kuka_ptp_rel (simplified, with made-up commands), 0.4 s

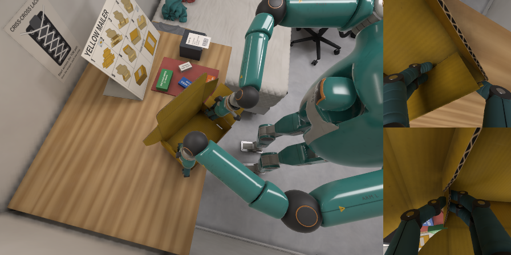R joints 93 28 -88 91 61 -84 26, 517 -29 51, 38 -20 -90, 48 88 1, 0, tips 0 -8 144, 12 7 147, -12 4 146. L joints 78 38 -60 62 66 -83 -42, 620 198 36, 14 8 -99, -16 99 5, 55, tips 0 34 145, 12 -33 146, -12 -42 146. Torso joints 470. Base. Camera 615 307 741, -3 -35 -94, -100 -5 5

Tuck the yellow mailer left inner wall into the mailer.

L: PTP_REL {A1 -0.89, A2 0.85, A3 1.63, A4 -1.29, A5 3.68, A6 2.93, A7 -14.99}
L: GRIP(15.1)
L: SET_thumb({thumb_x 0.0, thumb_y -17.6, thumb_z -4.9})
L: SET_index({index_x 0.0, index_y 13.8, index_z -2.7})
L: SET_middle({middle_x 0.0, middle_y 14.1, middle_z -2.5})
